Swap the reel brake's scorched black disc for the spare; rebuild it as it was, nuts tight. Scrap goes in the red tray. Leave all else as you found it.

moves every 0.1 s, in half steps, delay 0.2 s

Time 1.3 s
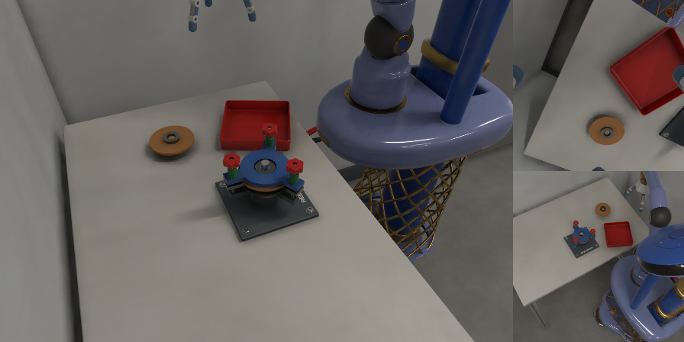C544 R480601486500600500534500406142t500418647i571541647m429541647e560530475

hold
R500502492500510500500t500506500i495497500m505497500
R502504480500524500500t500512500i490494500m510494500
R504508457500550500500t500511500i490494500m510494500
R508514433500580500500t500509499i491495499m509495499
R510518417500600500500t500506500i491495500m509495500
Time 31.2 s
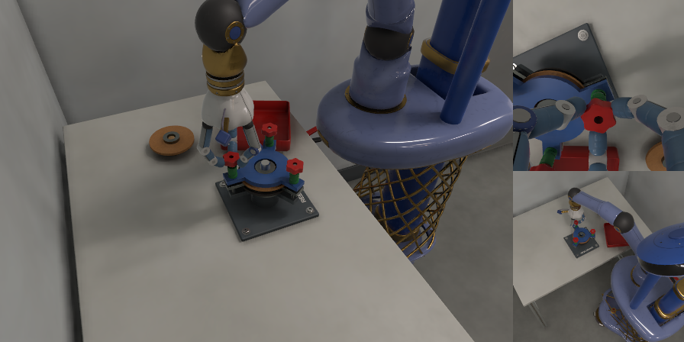C544 R490627390500600500410500545027t500478646i518511645m482510645e553544437

R500498500500384500500t500509496i488491494m514494494
R500498500500384500500t500510496i487491493m514494493e490498512
R500498500500382500500
R502498501501382498500
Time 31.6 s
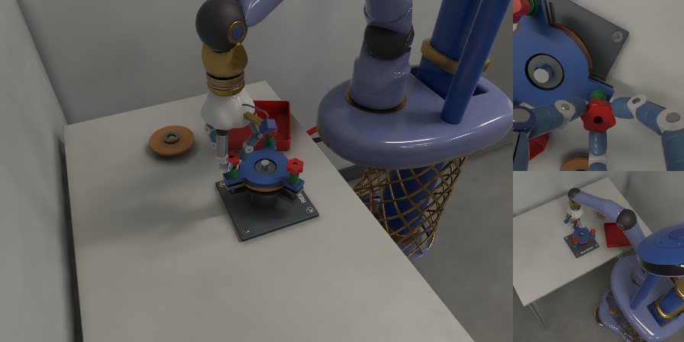C544 R490627389499600500408499460026t500478645i518511645m482510645e550543441

R500496500501384498500
R500496500500384500500
R500496500500382500500
R499496502500382500500
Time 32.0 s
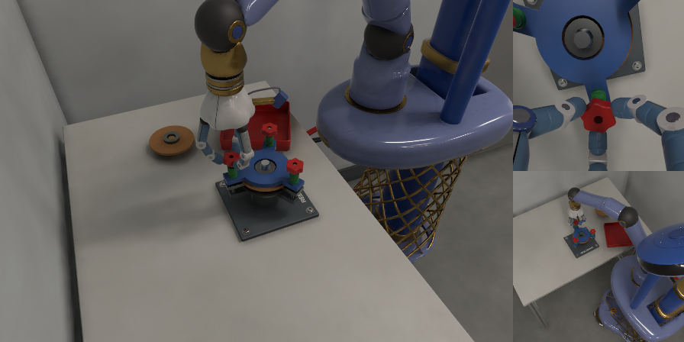C544 R490627389500600500473500404026t500478646i518511645m482510645e547543443

R499496502500384500500
R501496502500384500500
R499498502500382500500
R499496502500382500500i488490493m514495494
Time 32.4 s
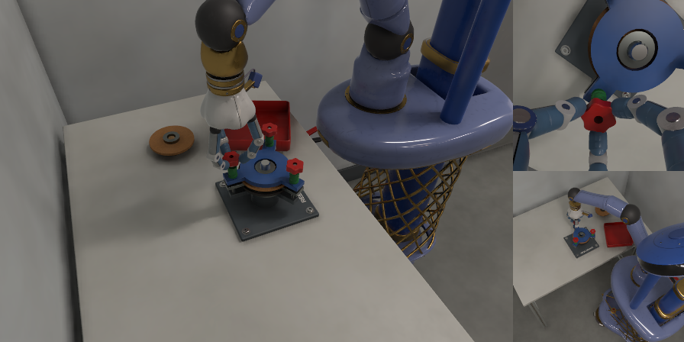C544 R490627389500600500558500418026t500478646i518511645m482510645e544543447

R500496500500382500500e491502510
R500496500500384500500
R502496501500386500500
R499496502500402500500
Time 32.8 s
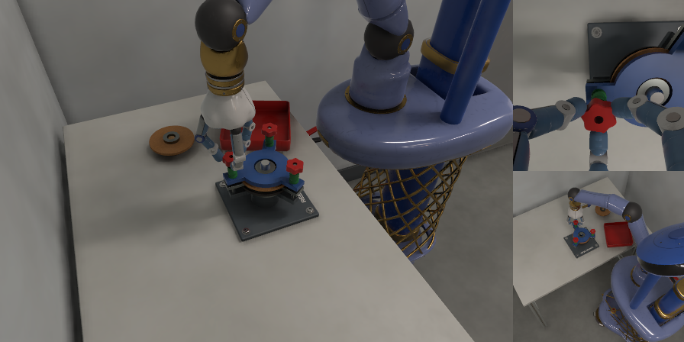C544 R490627390500600500600500494026t500479645i518511645m482510645e541544450

R499498502500426500500
R500494500500458500500
R500486500
R500482500
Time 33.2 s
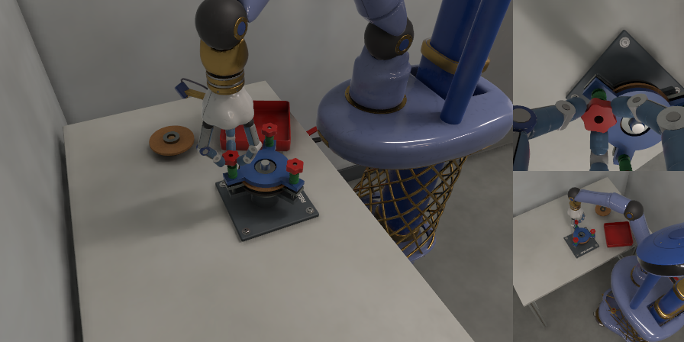C544 R490626390500600500583500556026t500479645i519510645m483511645e538544452

R500484500
Rt500508497i488492494m510495495
R502498501t500506498i491493496m508497497
hold
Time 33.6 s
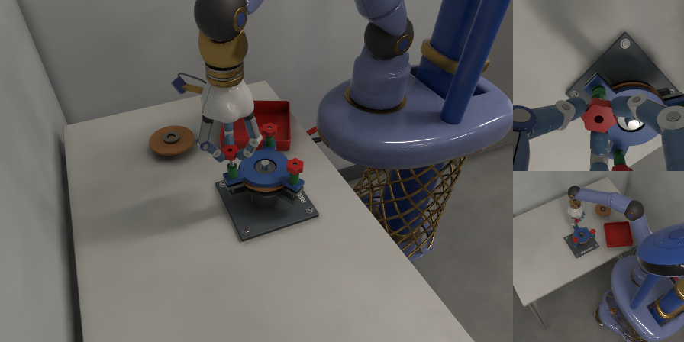C544 R490623390500600500581500558026t500478646i519510645m483511645e539544453

Ri490494495
R501498498500502500500m507496497
R506492493500516500500
R515486484500534500500
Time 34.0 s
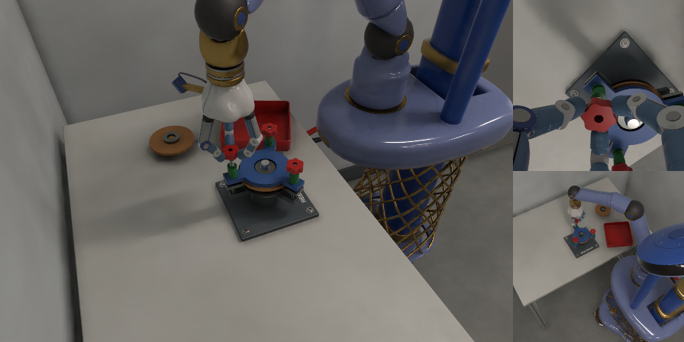C544 R490623390500600500581500558027t500478646i519510646m483511645e539544453

R536488463500560500500t500507497m508496496
R558496440500582500500t500509496i488493494m510495495
R573500426500596500500t500510495i487492493m512494494
R576500421500604500500t500511495i486491492
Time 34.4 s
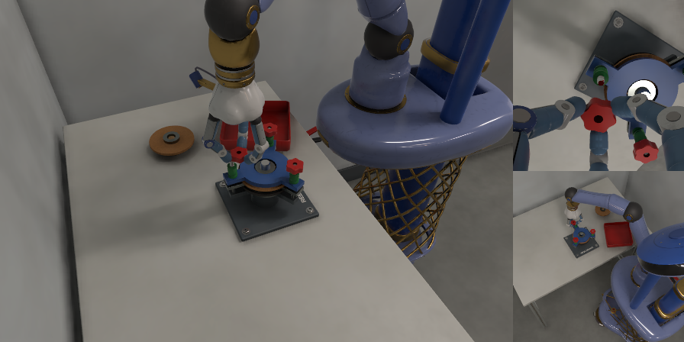C544 R496621384500600500596500527027t500478646i519510645m483510645e541543450

R576500421498606499500
R576502421498608499500t500510496
R573512426500612500500
R564526434500614500500
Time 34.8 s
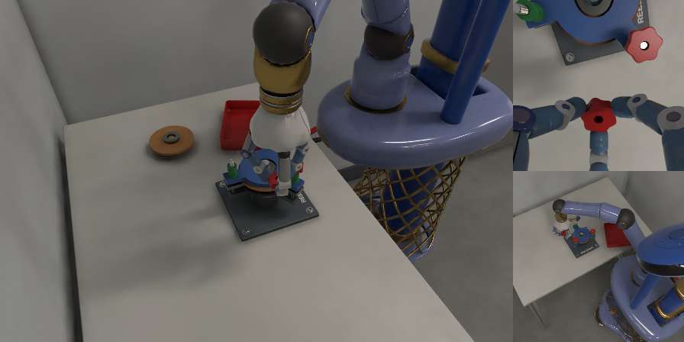C544 R513621366500600500587500451026t500478645i519510645m483510645e548545440

R550546446498616499500
R537564459498616499500
R525584474498614499500e524524461
R512596487498610499500e524524463
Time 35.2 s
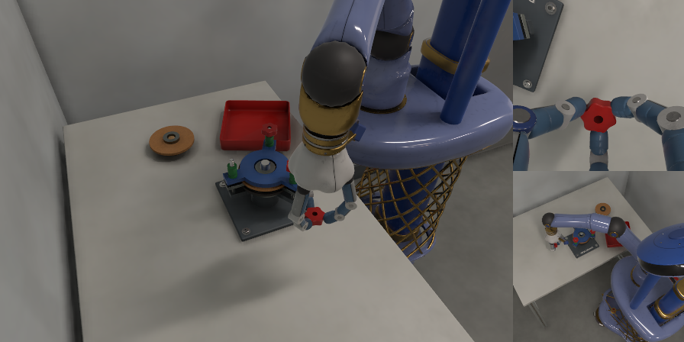C544 R526629353500600500519500402026t500478646i519510645m483510645e554550428

R506592495498600499500e516524469
R500582500499582502500e508522475
R499562502499554502500e503518482
R500542500498528499500t500508497i490493495m509495496e502512488
